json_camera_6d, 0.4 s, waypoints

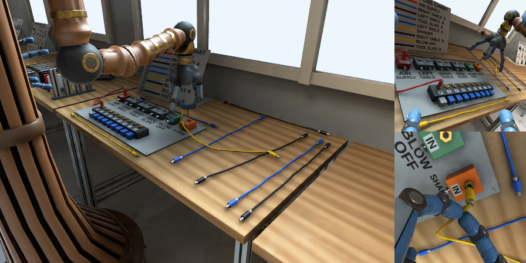R -44 -93 1106, 1 90 44, 91 18 -38, 0, tips 0 -9 166, 121 0 174, 0 9 166, -120 0 174. L -663 -279 1168, 98 -10 16, 4 -71 -70, 195, tips 0 110 179, 110 0 179, 0 -109 179, -109 0 179. Camera 505, 0 -90 -44
{"right": {"position": [-0.044, -0.093, 1.106], "rotation": [0.415, -0.401, 0.817, 0.910, 0.176, -0.376], "gripper": 0.000, "thumb": [0.000, -0.009, 0.166], "index": [0.121, 0.000, 0.174], "middle": [0.000, 0.009, 0.166], "ring": [-0.120, 0.000, 0.174]}, "left": {"position": [-0.663, -0.279, 1.168], "rotation": [-0.189, -0.698, 0.691, 0.044, -0.709, -0.704], "gripper": 0.195, "thumb": [0.000, 0.110, 0.179], "index": [0.110, 0.000, 0.179], "middle": [0.000, -0.109, 0.179], "ring": [-0.109, 0.000, 0.179]}}

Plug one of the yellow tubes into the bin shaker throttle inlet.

{"right": {"position": [-0.044, -0.091, 1.108], "rotation": [0.415, -0.401, 0.817, 0.910, 0.175, -0.376], "gripper": 0.000, "thumb": [0.000, 0.005, 0.154], "index": [0.119, 0.000, 0.175], "middle": [0.000, -0.012, 0.149], "ring": [-0.120, 0.000, 0.175]}, "left": {"position": [-0.663, -0.279, 1.168], "rotation": [-0.189, -0.697, 0.691, 0.044, -0.709, -0.703], "gripper": 0.195, "thumb": [0.000, 0.110, 0.179], "index": [0.110, 0.000, 0.179], "middle": [0.000, -0.110, 0.179], "ring": [-0.110, 0.000, 0.179]}}
